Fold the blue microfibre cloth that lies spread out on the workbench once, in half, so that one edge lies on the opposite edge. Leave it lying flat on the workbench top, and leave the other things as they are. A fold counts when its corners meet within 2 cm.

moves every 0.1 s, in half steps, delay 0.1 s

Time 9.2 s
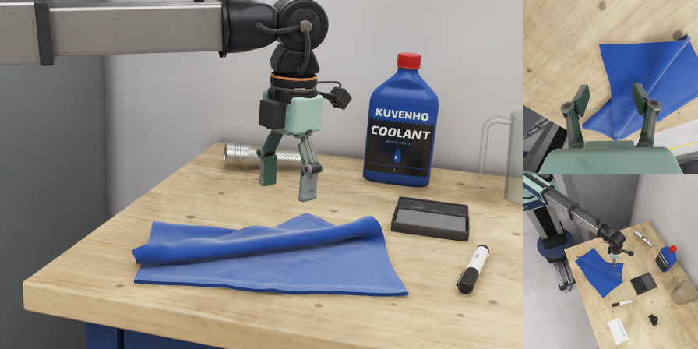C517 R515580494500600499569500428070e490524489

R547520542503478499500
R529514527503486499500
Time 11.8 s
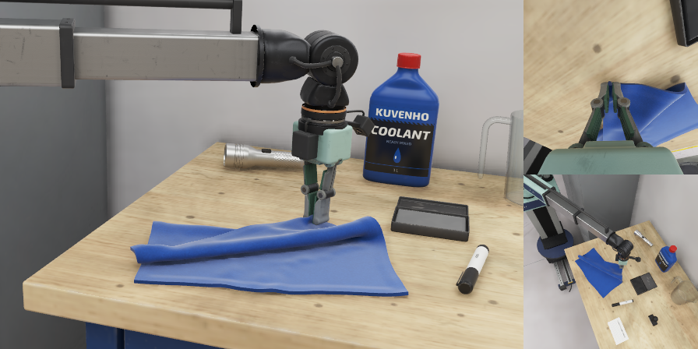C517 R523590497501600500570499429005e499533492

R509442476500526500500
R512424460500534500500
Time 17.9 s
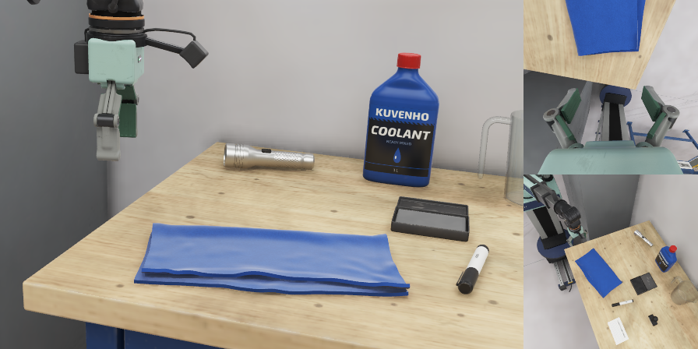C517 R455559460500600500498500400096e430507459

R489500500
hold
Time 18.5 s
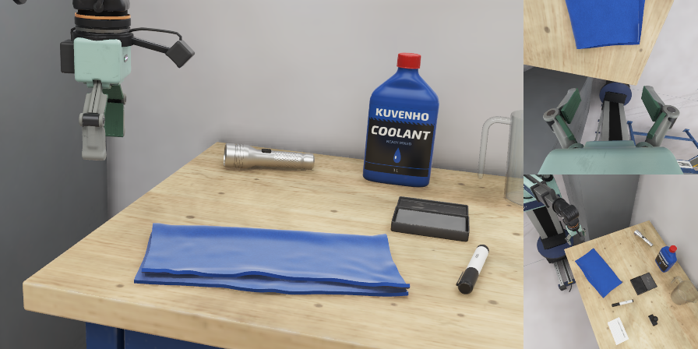C517 R454559460500600500498500400096e429507459

hold
hold
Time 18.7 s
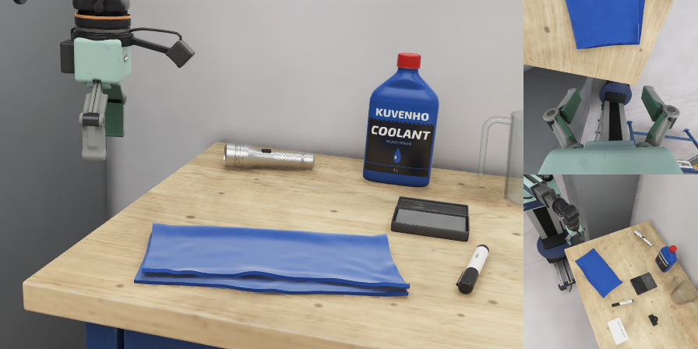C517 R454559460500600500498500400096e429507459

hold
hold
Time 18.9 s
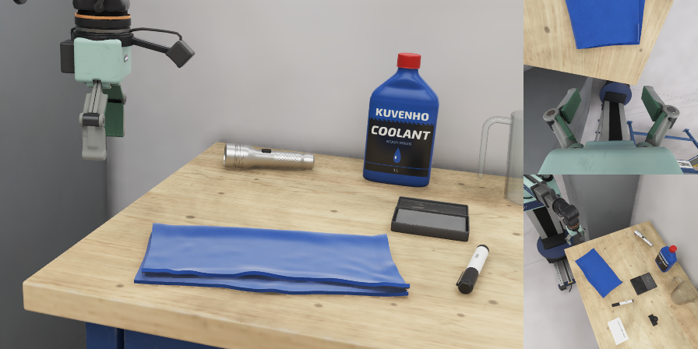C517 R454559460500600500498500400096e429507459

done
